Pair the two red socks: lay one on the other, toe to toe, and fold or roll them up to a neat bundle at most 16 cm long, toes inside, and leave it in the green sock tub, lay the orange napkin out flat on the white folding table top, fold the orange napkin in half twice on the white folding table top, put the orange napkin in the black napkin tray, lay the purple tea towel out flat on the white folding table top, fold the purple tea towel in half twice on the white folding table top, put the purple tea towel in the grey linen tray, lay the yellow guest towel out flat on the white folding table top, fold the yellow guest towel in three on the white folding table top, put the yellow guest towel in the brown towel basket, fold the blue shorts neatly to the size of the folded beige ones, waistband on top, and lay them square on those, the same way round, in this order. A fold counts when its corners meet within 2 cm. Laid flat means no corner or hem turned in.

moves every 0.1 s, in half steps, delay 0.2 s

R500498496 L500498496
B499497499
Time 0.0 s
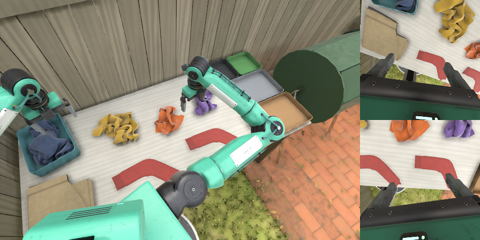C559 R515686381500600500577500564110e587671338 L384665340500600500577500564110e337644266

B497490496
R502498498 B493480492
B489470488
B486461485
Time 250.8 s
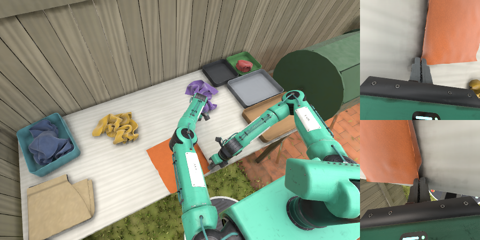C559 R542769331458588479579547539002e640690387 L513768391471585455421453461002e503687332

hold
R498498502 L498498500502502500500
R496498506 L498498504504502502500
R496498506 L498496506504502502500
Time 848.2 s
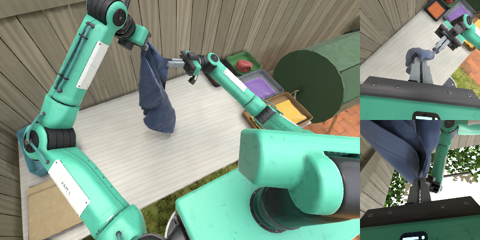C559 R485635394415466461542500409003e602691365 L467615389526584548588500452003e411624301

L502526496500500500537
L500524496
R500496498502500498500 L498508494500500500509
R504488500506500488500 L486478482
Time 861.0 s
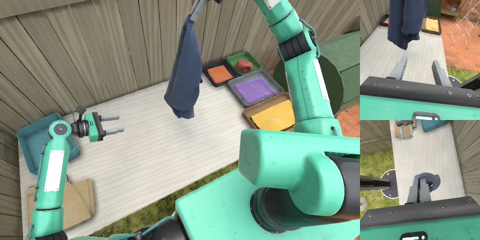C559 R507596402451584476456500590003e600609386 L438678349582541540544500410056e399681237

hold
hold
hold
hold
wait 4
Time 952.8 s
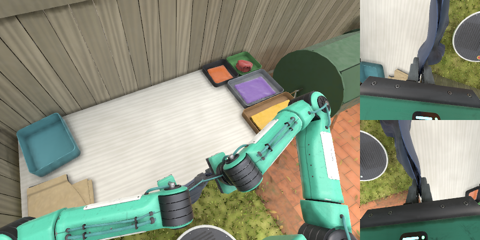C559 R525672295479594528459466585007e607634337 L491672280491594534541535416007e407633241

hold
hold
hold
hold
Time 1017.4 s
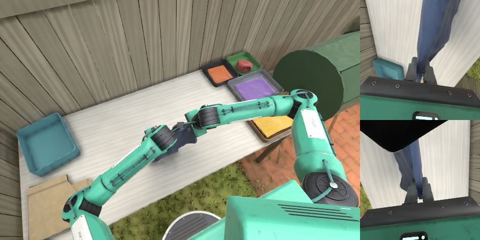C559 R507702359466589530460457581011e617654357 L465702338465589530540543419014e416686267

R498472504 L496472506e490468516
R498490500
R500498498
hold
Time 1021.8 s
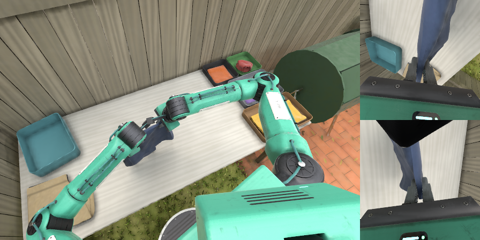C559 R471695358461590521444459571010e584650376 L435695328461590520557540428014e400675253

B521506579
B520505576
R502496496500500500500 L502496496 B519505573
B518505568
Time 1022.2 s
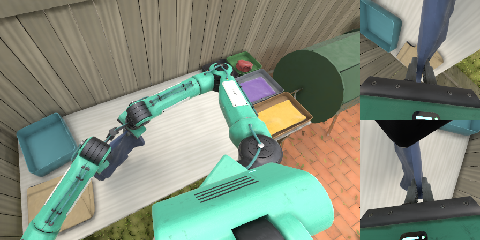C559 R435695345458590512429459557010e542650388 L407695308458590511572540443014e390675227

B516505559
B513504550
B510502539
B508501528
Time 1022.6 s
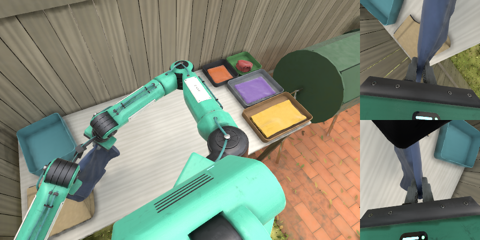C559 R408695328456590503419459542010e503650391 L387695286457590503581540458013e386675203

B504501515
hold
hold
hold
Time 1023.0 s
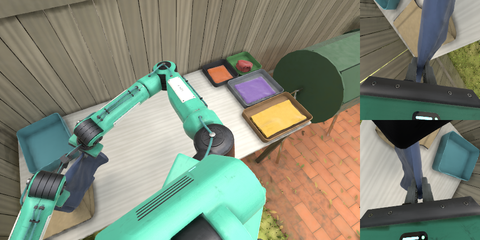C559 R399695321456590500416459536010e486650390 L381695277457590500584540464013e386675192

hold
hold
hold
hold
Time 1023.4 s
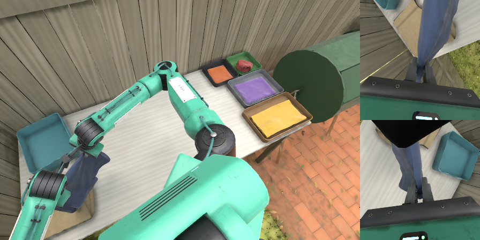C559 R400695321456590500417459537010e486650390 L382695278456590499584540464013e386675192

hold
hold
hold
hold
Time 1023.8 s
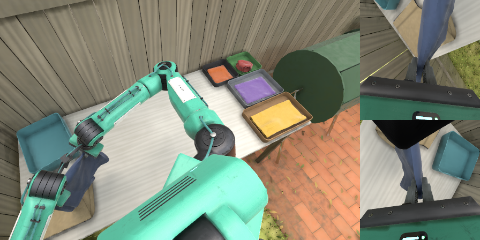C559 R400695321456590500417459537010e486650390 L382695278456590499584540464013e386675192

hold
hold
R502498498
L502498498
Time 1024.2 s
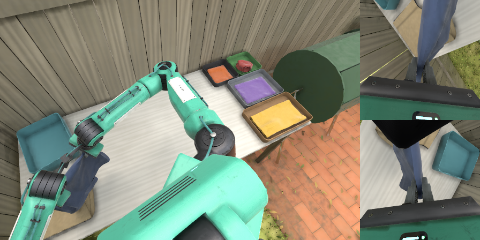C559 R400695321456590500417459537010e486650390 L382695278456590499584540464013e386675192

hold
hold
hold
hold
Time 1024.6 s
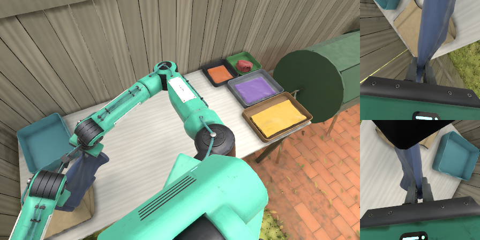C559 R400695321456590500417459537010e486650390 L382695278456590499584540464013e386675192

hold
hold
hold
hold
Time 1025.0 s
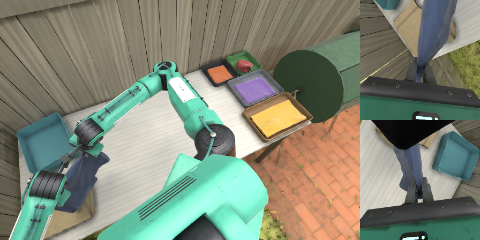C559 R400695321456590500417459537010e486650390 L382695278456590499584540464013e386675192

hold
hold
hold
hold
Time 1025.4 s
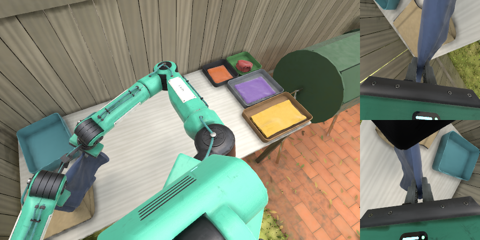C559 R400695321456590500417459537010e486650390 L382695278456590499584540464013e386675192

hold
hold
hold
R492496498500506500500 L480498504500506500500e488478488
R480494498500512500500 L456498509502514500500e476454479
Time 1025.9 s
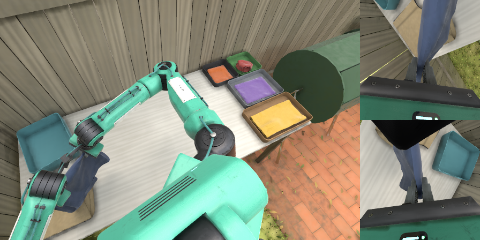C559 R400695321456590500417459537010e486650390 L382695278456590499584540464013e386675192

R468496495500518500500 L438498515502520500500e471436475
R462498495500524498500 L434498519500524500500e476444479
R462496497500524500500 L432496521500526500500e486460488
R462496499500524500500 L432496521500526498500
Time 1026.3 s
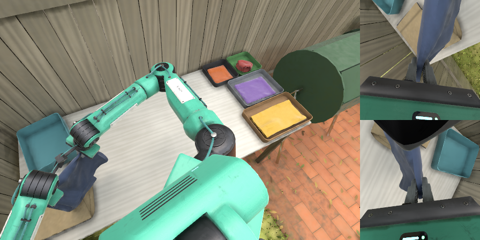C559 R396695321456590504420459543010e482650388 L374695280457590503581541457013e382667189

R464496499500524500500 L432496519500524500500
R466498497500524500500 L432496519502524500500
R464498497500526500500 L432496521502526500500
R462498497500526500500 L433496523500526500500e500500514
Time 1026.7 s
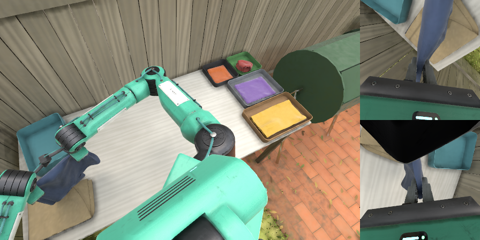C559 R387695321459590511428460557010e473651383 L359695285459591510572539442014e380661187

R460498497500524500500 L431496523500524500500
R456498497500522500500 L431498523500522500500
R454496499498522500500 L433496525500522500500
R456498497498522500500 L433498527500522500500
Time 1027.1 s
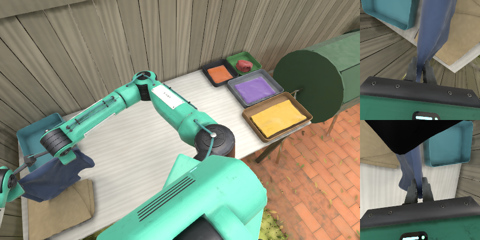C559 R379695321462591518440461570010e465652377 L344695290462591517560538430014e380659189

R456498497500522500500 L433498527500522500500
R456498497500520500500 L435498525500520502500
R462498503498516500500 L447498525500516502500
R472500509498512500500 L459502527498512500500
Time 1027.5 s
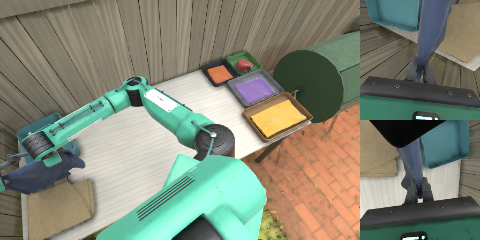C559 R368695320466591523452462579010e456652369 L329695295467592523549537421014e379656196

R476502511498510500500e482494482 L465502529498510500500
R476502511498510500500 L469500529498510500500
R480502510 L478500522
R488504508498502500500 L486504514498502500500
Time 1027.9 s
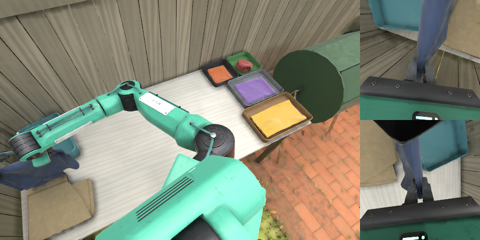C559 R360696322469592525460464584010e452652364 L318696301470592525540536416013e380653206

R492506510 L492504510
R492504510498500500500 L494502508
R496502506 L498500504
R500498502 L500498498498498500500
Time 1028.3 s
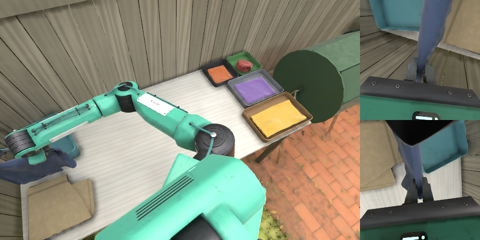C559 R356698324470592525462465586010e450652363 L314698305471592524538535414013e382651214

hold
L504494498500500500500
L504496498
hold
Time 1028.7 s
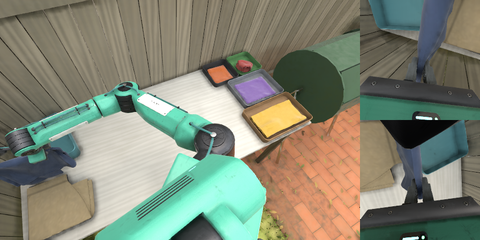C559 R355698325471593524462466586010e450652363 L313698306471593523539534414013e382651216

R502496498
hold
R504496496
hold
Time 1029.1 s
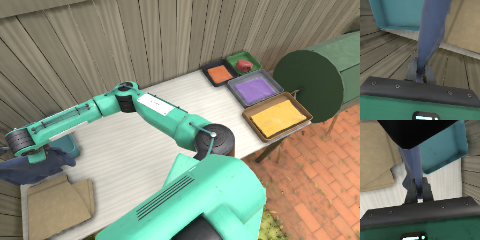C559 R355698325471592524462466586010e450652363 L313698306471593524538534414013e382651216

R502496498
hold
hold
hold
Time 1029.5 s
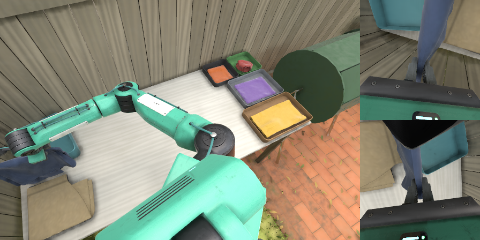C559 R356698325471592524462465586010e450652363 L313698306471593524538534414013e382651216

hold
hold
hold
hold
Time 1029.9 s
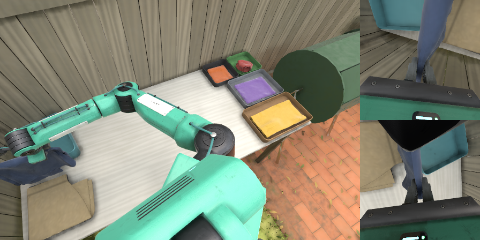C559 R355698325471593524462466586010e450652363 L313698306471593524538534414013e382651216

hold
hold
R500516500 L498514498
R496536500 L494532500
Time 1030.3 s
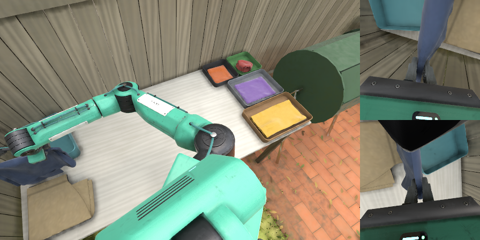C559 R355698325471592524462466586010e450652363 L313698306471593524538534414013e382651216

R496546498 L496544498
R498542496 L498540496
R504534488502500502500 L504536488504500502500
R510528480506500504500 L510528480506500504500
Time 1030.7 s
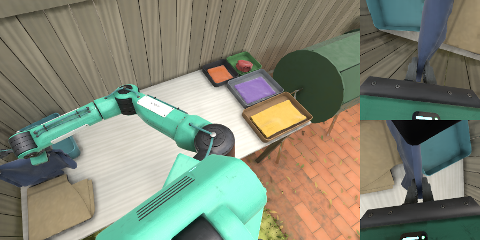C559 R354705325471593524462466586010e450655361 L312704306471593524538534414013e384653217

R519532462512500506500 L519534460512500506500
R525540447516500506500 L523540448516500506500e492546410
R527544441516500506500e485522470 L525546441516500506500
R525542445516500506500 L525546443516500506500
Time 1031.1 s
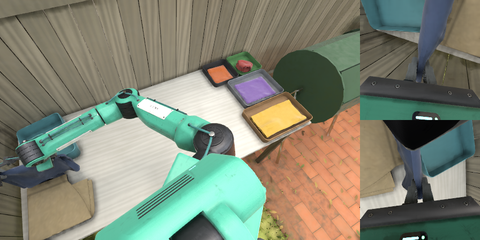C559 R356712321468591528462461584010e450659359 L313712303468591528537539416013e383660209

R523542450516500508500 L525546449516500506500
R525544453516500508500 L525546451516500506500
R527544453516502506500 L525544449516500506500
R527542451516502506500 L525544447516500506500
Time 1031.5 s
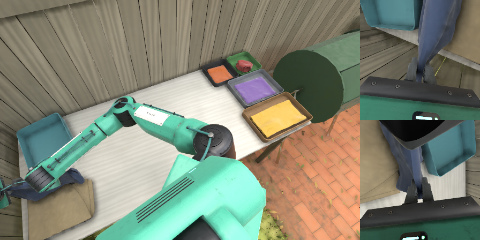C559 R361722309464585538465449579010e447664353 L318722291464585538535550421013e383670188

R527544451516500506500 L527544449516500506500
R523540456514500506500 L525540453516502506500
R517526472510500504500 L517524472510500504500
L508506492
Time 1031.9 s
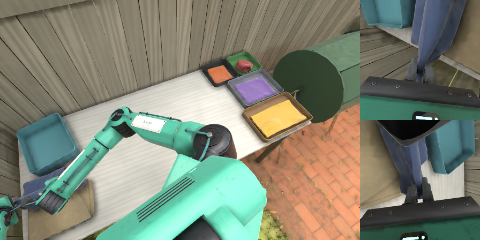C559 R366732299460578548468439572010e445671344 L323732280460578547533561428013e389678171

hold
L502498502500500502495
L502496500500500502495
R502498498500500502500
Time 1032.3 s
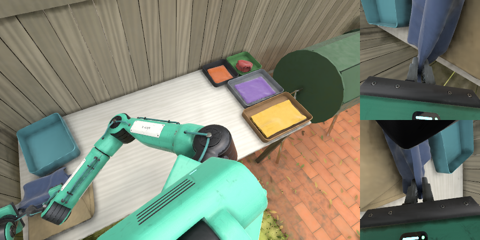C559 R368736295459575552469435569010e444673340 L325736276459575551532564430010e391681166

hold
hold
hold
hold
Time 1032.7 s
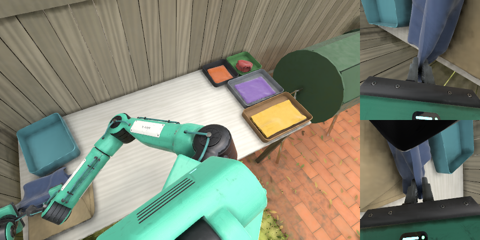C559 R367736295458575551469435569010e444673340 L325736276458575551531565430009e391681166

R504498504 L502498502
hold
R504498504
L504496502
hold
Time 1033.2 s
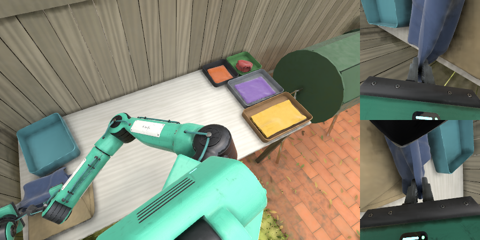C559 R367736296458575551469435570010e444673341 L325736276458575551531565430009e391681166

hold
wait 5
R510510480506500502500e491504476 L510510480506500502500
R521524460514500506500e487514454 L521524458514500506500
R527530447518500508500 L525534447518500508500
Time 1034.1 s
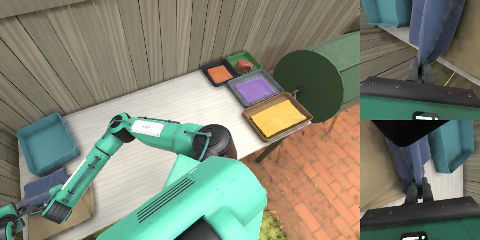C559 R368736296458575551469435570010e444673341 L325736276458575551531565430009e391681166

R527532449518500508500 L525534447518500508500
R525536453516500506500 L523536452516500506500
R525538457514500506500 L523538456514500506500
R527538459512500506500 L523538460514500506500
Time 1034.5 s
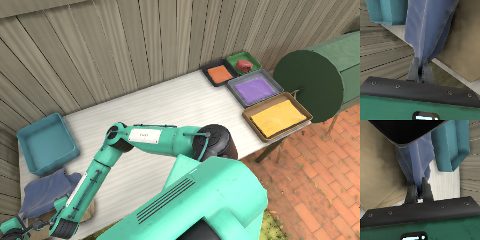C559 R372742286455567559472426562010e442678330 L329742266455567559528573438008e398686154

R525538459512500506500 L523540458512500506500
R521538460512500506500 L521536462510500506500
R519536464510500504500 L515532466510500506500
R512520480 L508520480
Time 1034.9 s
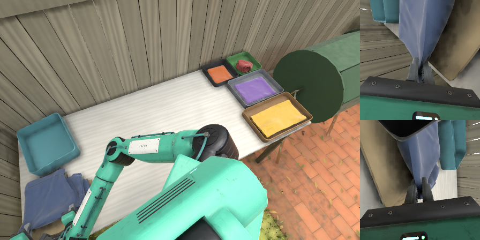C559 R377751277452559565476420554010e443684318 L334751258452559565525580446008e406690145

hold
hold
R504498502
hold
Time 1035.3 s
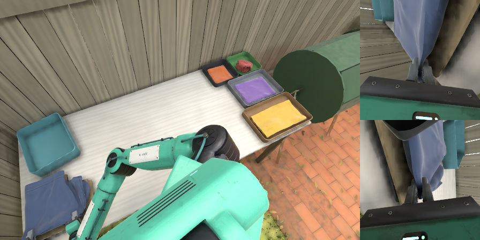C559 R379756272451555568477417550010e444688311 L336756253451555568523583449008e410693142

hold
hold
R506506496502500502500 L506504494502500502500
R508514492504500504500e501504476 L510512490504500502500
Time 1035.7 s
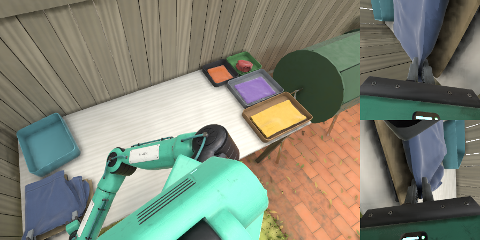C559 R379756272451555568477417551010e444688311 L336756253451555568523583449008e410693142

R510516488504500502500e501506472 L510516488504500502500
R510514488504500500500 L508514492504500502500
L508508496
hold
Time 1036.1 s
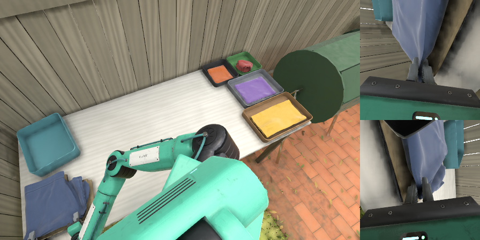C559 R379758270450552569478415549010e444688307 L337758251451553569522584451008e412694141

R504498500
hold
hold
hold
hold
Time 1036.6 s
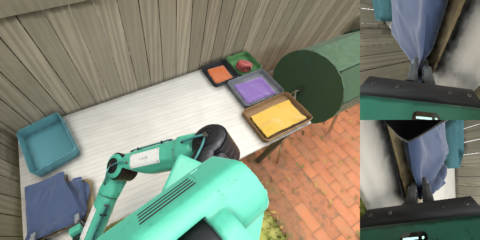C559 R380760270450552570478415548010e445689306 L337760250450552570521585452008e413695141

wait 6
R502494502500500502514 L502494502502500500514
R500490504502500502522 L502490504504500502524
R502490502504500502500 L502492502504500502500
R502494498506500502509 L504498496504500502509
R506490490506500502500 L508492488504500502500
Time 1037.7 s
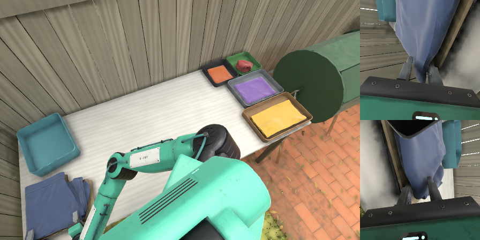C559 R380758270449550570479414546032e444689306 L337758251450549571520586454031e413695141

R512492478504500502507 L514492478504500502507
R519488468 L521490468
R521486464498500500507 L523488466498500500507
R517472468492500498500 L519476470492500496500
